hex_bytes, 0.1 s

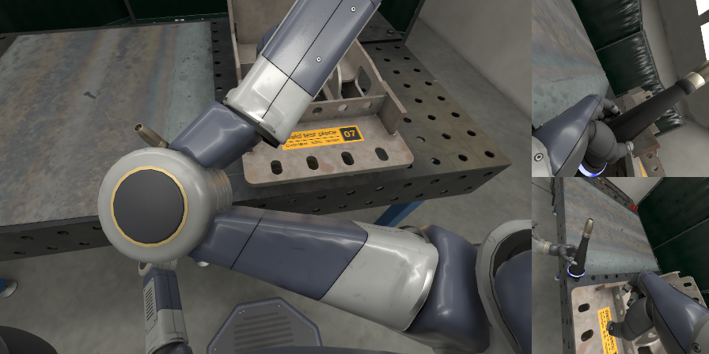R 35 267 361, 15 99 8, -80 8 59, 34, tips 15 13 124, 15 81 125, 7 43 74, -10 40 66, -22 39 59. L -183 523 359, 73 -30 62, 63 -5 -77, 43, tips 16 -17 124, 20 -74 125, 4 -76 125, -12 -79 121, -27 -78 109. Head -9 56. Camera 641, 0 83 55, 100 0 0

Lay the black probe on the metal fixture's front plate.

74874A8447F0816851A54800800800800800800800800800800800800800800800800800800800800800B4B800800800800800800800800800800800800800800800800800
